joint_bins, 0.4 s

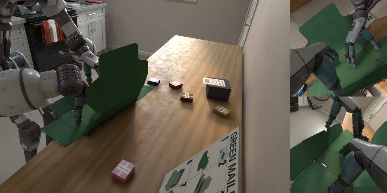R joints 60 48 -43 104 90 -75 -46, 620 -177 871, -6 4 -100, 9 100 3, 119, tips 22 -10 151, 30 130 153, 6 130 154. L joints 43 23 -47 133 -6 -81 41, 586 -39 929, 36 -10 -93, -89 24 -38, 119, tips 12 36 140, 33 -127 155, 3 -125 159. Torso joints 478. Base. Camera 1086 -780 1416, -29 80 -52, 92 38 7

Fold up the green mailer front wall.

128 128 128 128 128 128 128 254 128 128 128 128 128 128 128 128 128 128 128 128 128 128 128 128 255 135 111 138 126 127 128 131 124 125 128 128 128 128
